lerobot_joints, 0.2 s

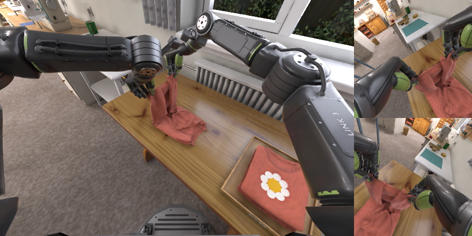R joints 98 9 -90 43 119 -65 -20, 623 19 194, -18 14 -97, 59 81 1, 0, tips 15 39 124, 22 51 126, 5 49 126, -13 47 122, -28 49 110. L joints 112 27 -102 107 70 -94 128, 515 102 193, 17 -15 -97, -70 -71 -1, 0, tips 16 -39 125, 21 -54 127, 5 -50 126, -13 -47 122, -28 -49 109. Torso joints 289. Base. Head 0 49. Camera 102 1 515, 66 0 -75, 0 -100 0
{"right_j1.pos": 97.6, "right_j2.pos": 9.0, "right_j3.pos": -90.0, "right_j4.pos": 43.0, "right_j5.pos": 118.8, "right_j6.pos": -64.9, "right_j7.pos": -19.9, "right_grip.pos": 0, "right_thumb_x.pos": 14.9, "right_thumb_y.pos": 38.8, "right_thumb_z.pos": 123.8, "right_index_x.pos": 22.3, "right_index_y.pos": 51.3, "right_index_z.pos": 126.0, "right_middle_x.pos": 4.6, "right_middle_y.pos": 49.1, "right_middle_z.pos": 126.4, "right_ring_x.pos": -12.7, "right_ring_y.pos": 47.1, "right_ring_z.pos": 121.8, "right_little_x.pos": -27.9, "right_little_y.pos": 49.4, "right_little_z.pos": 109.6, "left_j1.pos": 112.0, "left_j2.pos": 26.9, "left_j3.pos": -102.3, "left_j4.pos": 107.4, "left_j5.pos": 70.3, "left_j6.pos": -94.3, "left_j7.pos": 127.8, "left_grip.pos": 0, "left_thumb_x.pos": 16.1, "left_thumb_y.pos": -38.6, "left_thumb_z.pos": 124.6, "left_index_x.pos": 21.0, "left_index_y.pos": -53.6, "left_index_z.pos": 126.5, "left_middle_x.pos": 4.7, "left_middle_y.pos": -50.3, "left_middle_z.pos": 125.8, "left_ring_x.pos": -12.8, "left_ring_y.pos": -47.3, "left_ring_z.pos": 121.9, "left_little_x.pos": -27.9, "left_little_y.pos": -48.8, "left_little_z.pos": 109.2, "t1.pos": 289.0, "forward.pos": 0.0, "left.pos": 0.0, "turn_left.pos": 0.0, "pan.pos": -0.1, "tilt.pos": 48.8}

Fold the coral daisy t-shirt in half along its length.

{"right_j1.pos": 97.6, "right_j2.pos": 9.1, "right_j3.pos": -90.1, "right_j4.pos": 43.2, "right_j5.pos": 118.7, "right_j6.pos": -64.7, "right_j7.pos": -19.8, "right_grip.pos": 0, "right_thumb_x.pos": 20.6, "right_thumb_y.pos": 77.8, "right_thumb_z.pos": 101.4, "right_index_x.pos": 17.7, "right_index_y.pos": 24.2, "right_index_z.pos": 112.0, "right_middle_x.pos": 5.2, "right_middle_y.pos": 35.1, "right_middle_z.pos": 118.5, "right_ring_x.pos": -12.7, "right_ring_y.pos": 47.1, "right_ring_z.pos": 121.8, "right_little_x.pos": -27.8, "right_little_y.pos": 49.4, "right_little_z.pos": 109.6, "left_j1.pos": 112.0, "left_j2.pos": 26.8, "left_j3.pos": -102.4, "left_j4.pos": 107.4, "left_j5.pos": 70.2, "left_j6.pos": -94.4, "left_j7.pos": 127.9, "left_grip.pos": 0, "left_thumb_x.pos": 17.3, "left_thumb_y.pos": -60.4, "left_thumb_z.pos": 115.7, "left_index_x.pos": 19.6, "left_index_y.pos": -36.7, "left_index_z.pos": 119.9, "left_middle_x.pos": 5.0, "left_middle_y.pos": -43.6, "left_middle_z.pos": 122.2, "left_ring_x.pos": -12.8, "left_ring_y.pos": -47.5, "left_ring_z.pos": 121.8, "left_little_x.pos": -27.8, "left_little_y.pos": -49.6, "left_little_z.pos": 109.2, "t1.pos": 288.9, "forward.pos": 0.0, "left.pos": 0.0, "turn_left.pos": 0.0, "pan.pos": -0.1, "tilt.pos": 48.7}
